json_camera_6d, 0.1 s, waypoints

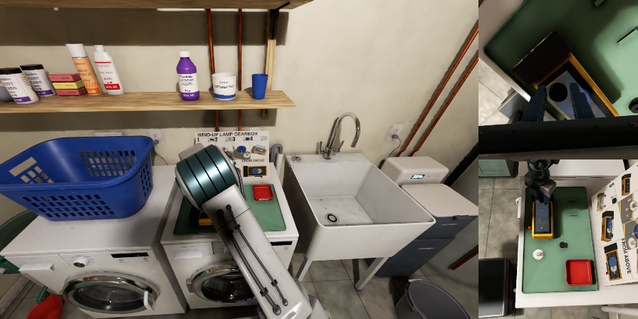R -159 202 797, -1 82 57, 54 -48 70, 33. Base. Camera 716, 0 -82 -57
{"arm": {"position": [-0.159, 0.202, 0.797], "rotation": [-0.844, -0.309, 0.438, 0.536, -0.475, 0.698], "gripper": 0.033}, "base": [0.000, 0.000, 0.000]}

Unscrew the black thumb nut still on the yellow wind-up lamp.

{"arm": {"position": [-0.159, 0.201, 0.798], "rotation": [-0.849, -0.305, 0.432, 0.529, -0.478, 0.701], "gripper": 0.014}, "base": [0.000, 0.000, 0.000]}
